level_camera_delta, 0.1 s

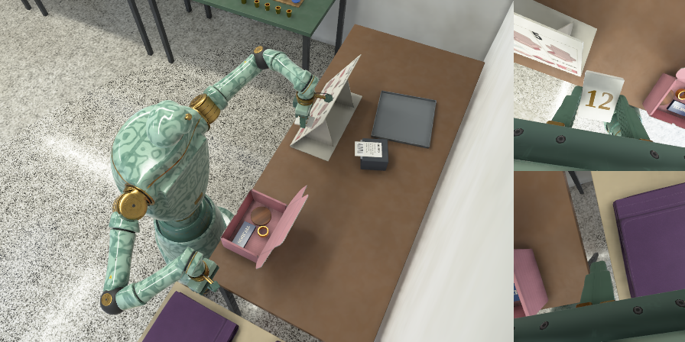R -269 1548 466, 22 97 -13, -49 -1 -87, 0. L 85 1402 1084, 0 100 0, -34 0 -94, 49. Base. Camera 1715, -6 85 52, 100 7 0

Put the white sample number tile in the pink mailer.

R500500500 L465511466500502500490 B500500500
